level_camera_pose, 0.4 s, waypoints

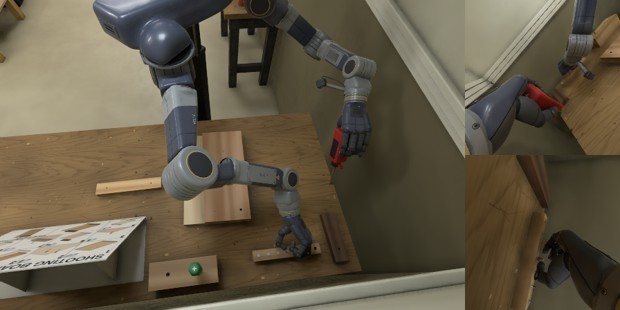R 187 779 68, -37 64 -67, 88 0 -48, 10, tips 17 29 107, 18 65 107, 6 43 74, -10 40 66, -21 39 60. L 350 634 355, 3 89 -46, 22 44 87, 30, tips 34 -24 123, 20 -73 126, 4 -66 124, -12 -62 121, -27 -85 110. Base. Camera 819, 2 89 46, 100 -2 0
R547695267463564433588500452010t500500500i500500500m500500500r500500500l500500500 L588658339503589454522544587030t500500500i500500500m500500500r500500500l500500500 B500500500

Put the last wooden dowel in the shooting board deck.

R547695267463564433588500452003t500505500i500495501r500500499 L588658339503589454522544587016t492460483i500530490m501512495
